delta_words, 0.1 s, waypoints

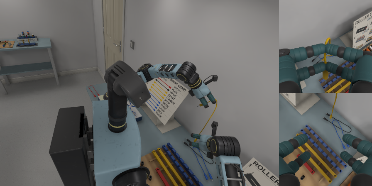R 351 557 420, 17 77 62, 97 0 -26, 56, tips 19 -37 119, 19 36 119, -19 36 119, -19 -37 119. L 393 421 558, 74 67 -6, -8 0 -100, 0, tips 19 5 109, 19 -6 109, -19 -6 108, -19 7 108. Base. Camera 862, 5 58 81, 100 -9 0

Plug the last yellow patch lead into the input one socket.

R right 0 tipaway 0 close 1t500500499i500500500m500501500r500500500 L right 0t500494495i500510492m500508494r500492494 B492494532
